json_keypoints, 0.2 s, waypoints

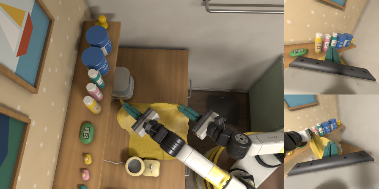R 543 207 1530, 95 13 -29, 14 -99 0, 3. L 706 378 1530, 96 13 -26, 14 -99 0, 2. Camera 387 450 2526, 30 -15 -94, -64 -76 -8
{"right": {"points": [429.9, 190.5, 1565.2, 541.9, 217.7, 1529.8, 545.1, 195.4, 1529.9]}, "left": {"points": [591.3, 362.4, 1561.1, 707.6, 367.1, 1529.6, 704.5, 389.3, 1529.6]}}

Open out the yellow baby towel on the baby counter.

{"right": {"points": [444.1, 178.9, 1549.3, 555.3, 202.7, 1509.8, 557.8, 182.9, 1509.9]}, "left": {"points": [605.9, 349.5, 1543.3, 721.2, 352.9, 1508.7, 718.9, 372.8, 1508.7]}}
